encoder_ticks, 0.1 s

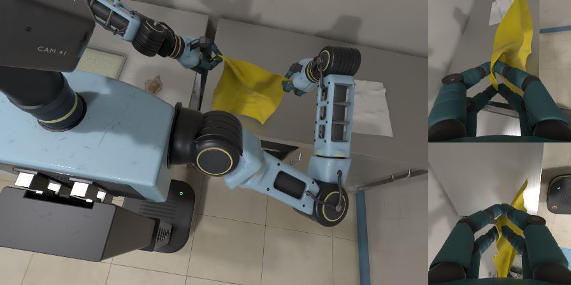R joints -31 60 48 122 -103 91 18, 391 -444 1210, 38 12 -92, -92 17 -36, 0, tips 18 -3 132, 19 7 134, -19 8 132, -19 -4 132. L joints 106 6 -115 108 37 -27 144, 412 -199 1211, 33 -74 -59, -93 -16 -32, 0, tips 20 -2 130, 19 -14 130, -19 -7 131, -19 3 131. Torso joints 923. Camera -83 -220 1822, 36 -3 -93, 16 -98 9
1690,2725,2598,3439,875,3079,2250,0,18,-3,132,19,7,134,-19,8,132,-19,-4,132,3250,2120,739,3276,2470,1736,3686,0,20,-2,130,19,-14,130,-19,-7,131,-19,3,131,923

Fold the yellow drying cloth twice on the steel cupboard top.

1690,2748,2598,3435,857,3088,2252,0,18,20,118,19,-28,110,-19,-24,111,-19,29,110,3208,2128,767,3276,2486,1705,3738,0,19,-19,118,19,15,114,-19,23,111,-19,-26,110,923
